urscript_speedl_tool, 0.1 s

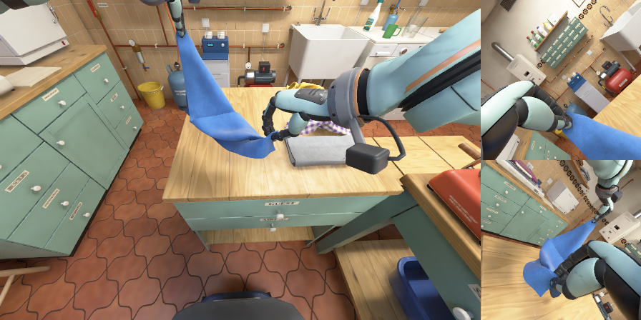R 62 194 222, -20 96 19, -68 -28 68, 0, tips 12 36 102, 14 50 105, 4 47 104. L -138 95 480, -2 90 43, 4 43 -90, 0, tips 11 -35 105, 15 -36 103, 5 -41 107. Base. Head -3 34. Camera 1240, 1 77 64, 100 -1 0

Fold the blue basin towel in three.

speedl(in_tool([-0.012, 0.012, 0.040, 0.00, 0.00, 0.00]), a=5) # right
rq_move(255) # right
set_thumb([0.000, 0.000, 0.000]) # right
set_index([0.000, 0.000, 0.000]) # right
set_middle([0.000, 0.000, 0.000]) # right
speedl(in_tool([0.018, 0.022, -0.111, 0.09, 0.01, 0.00]), a=5) # left
rq_move(255) # left
set_thumb([0.000, 0.000, 0.000]) # left
set_index([0.000, 0.000, 0.000]) # left
set_middle([0.000, 0.000, 0.000]) # left
set_base([0.000, 0.000, 0.00])
set_head([0.00, 0.00])
